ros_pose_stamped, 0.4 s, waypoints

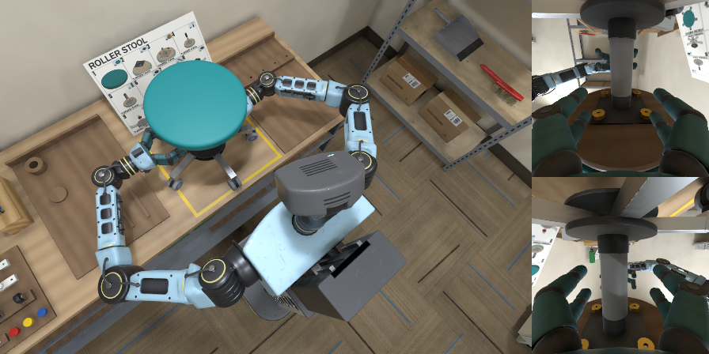R 509 -59 948, 1 97 -23, -100 1 0, 86, tips 19 -51 131, 19 51 131, -19 51 131, -19 -51 131. L 519 110 1000, 1 -100 0, 100 1 0, 86, tips 19 51 131, 19 -51 131, -19 -51 131, -19 51 131. Base. Camera 36 217 1861, 22 -29 -93, -63 -77 9
right_pose: {position: {x: 0.5094, y: -0.0595, z: 0.9483}, orientation: {x: -0.552, y: 0.558, z: 0.436, w: 0.440}}
right_gripper: {position: 0.0863}
right_thumb: {thumb_x: 0.0185, thumb_y: -0.0515, thumb_z: 0.1311}
right_index: {index_x: 0.0186, index_y: 0.0510, index_z: 0.1311}
right_middle: {middle_x: -0.0186, middle_y: 0.0509, middle_z: 0.1309}
right_ring: {ring_x: -0.0186, ring_y: -0.0508, ring_z: 0.1309}
left_pose: {position: {x: 0.5191, y: 0.1099, z: 1.0003}, orientation: {x: 0.499, y: 0.502, z: -0.498, w: 0.502}}
left_gripper: {position: 0.0860}
left_thumb: {thumb_x: 0.0186, thumb_y: 0.0512, thumb_z: 0.1309}
left_index: {index_x: 0.0186, index_y: -0.0510, index_z: 0.1310}
left_middle: {middle_x: -0.0186, middle_y: -0.0510, middle_z: 0.1314}
left_ring: {ring_x: -0.0186, ring_y: 0.0510, ring_z: 0.1312}
base: {forward: 0.0000, left: 0.0000, turn_left: 0.000}

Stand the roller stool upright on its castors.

right_pose: {position: {x: 0.4664, y: -0.1486, z: 0.9507}, orientation: {x: -0.552, y: 0.560, z: 0.442, w: 0.432}}
right_gripper: {position: 0.0869}
right_thumb: {thumb_x: 0.0187, thumb_y: -0.0515, thumb_z: 0.1312}
right_index: {index_x: 0.0186, index_y: 0.0514, index_z: 0.1311}
right_middle: {middle_x: -0.0186, middle_y: 0.0513, middle_z: 0.1309}
left_pose: {position: {x: 0.5196, y: 0.2130, z: 0.9926}, orientation: {x: 0.500, y: 0.499, z: -0.501, w: 0.499}}
left_gripper: {position: 0.0861}
left_thumb: {thumb_x: 0.0188, thumb_y: 0.0518, thumb_z: 0.1310}
left_index: {index_x: 0.0186, index_y: -0.0513, index_z: 0.1309}
left_middle: {middle_x: -0.0186, middle_y: -0.0515, middle_z: 0.1312}
left_ring: {ring_x: -0.0186, ring_y: 0.0512, ring_z: 0.1313}
base: {forward: 0.0001, left: 0.0001, turn_left: 0.000}
